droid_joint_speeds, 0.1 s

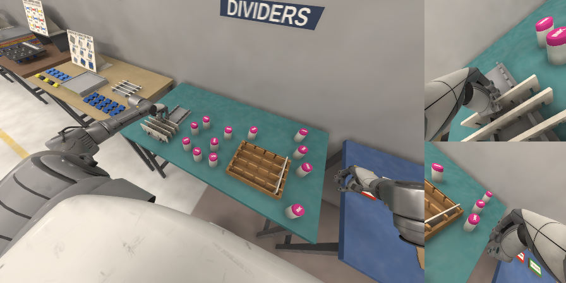R joints 76 86 -124 128 2 -42 112, 513 -357 172, 0 0 -100, 100 0 0, 16, tips 16 35 134, 26 67 135, 7 67 135, -11 44 71. L joints 14 60 -22 79 63 -41 0, 614 595 61, 1 0 -100, -100 10 -1, 3, tips 17 -40 135, 26 -59 136, 7 -59 136, -11 -44 71. Torso joints 905. Base. Camera 122 31 735, 54 24 -80, 41 -91 0

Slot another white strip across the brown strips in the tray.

[0.00, 0.00, 0.00, 0.00, 0.00, 0.00, 0.00, 0.84, 0.000, 0.000, 0.000, 0.000, 0.000, 0.000, 0.000, 0.000, 0.000, 0.000, 0.000, 0.000, -0.01, 0.05, 0.03, 0.08, -0.01, -0.05, 0.06, 1.00, 0.009, -0.056, -0.017, 0.002, 0.020, 0.003, -0.009, 0.029, -0.006, 0.000, 0.000, -0.011, 0.000, 0.000, 0.000, 0.00]
